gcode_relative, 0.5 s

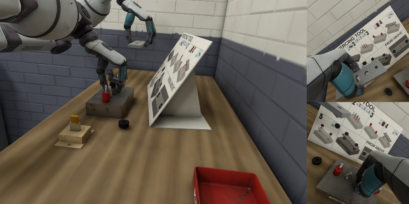R 499 480 71, 0 0 -100, 94 33 0, 10, tips 21 36 153, 23 78 154, 9 54 88. L 465 705 216, 0 0 -100, -93 -36 0, 46, tips 21 -24 153, 30 -90 154, 6 -91 154. Base. Camera 950 -107 308, -41 84 -36, 89 46 7

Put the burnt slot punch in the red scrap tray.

T1 G91 G1 X6.8 Y-4.1 Z66.9 A0.0 B0.0 C0.0 S0.0
T1 M100 (middle) 0.2 -0.1 -5.5
T2 G91 G1 X0.0 Y0.0 Z0.0 A0.0 B0.0 C0.0 S31.3
